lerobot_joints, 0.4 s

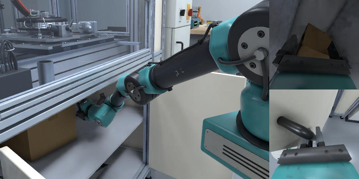R joints 35 58 118 -87 -37 -10, 552 -335 215, 42 69 -59, 85 -52 1, 14. L joints 8 107 17 18 -45 75, 927 311 170, 92 38 2, 15 -30 -94, 94. Camera -223 601 607, 84 -45 -29, -47 -88 0
{"right_j1.pos": 35.2, "right_j2.pos": 57.7, "right_j3.pos": 118.0, "right_j4.pos": -87.0, "right_j5.pos": -37.4, "right_j6.pos": -10.5, "right_grip.pos": 15, "left_j1.pos": 7.7, "left_j2.pos": 107.3, "left_j3.pos": 17.3, "left_j4.pos": 18.5, "left_j5.pos": -45.2, "left_j6.pos": 75.4, "left_grip.pos": 100}

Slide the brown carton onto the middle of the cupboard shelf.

{"right_j1.pos": 34.8, "right_j2.pos": 57.9, "right_j3.pos": 117.6, "right_j4.pos": -87.2, "right_j5.pos": -37.1, "right_j6.pos": -9.6, "right_grip.pos": 0, "left_j1.pos": 8.1, "left_j2.pos": 111.1, "left_j3.pos": 10.4, "left_j4.pos": 21.3, "left_j5.pos": -39.3, "left_j6.pos": 71.2, "left_grip.pos": 100}
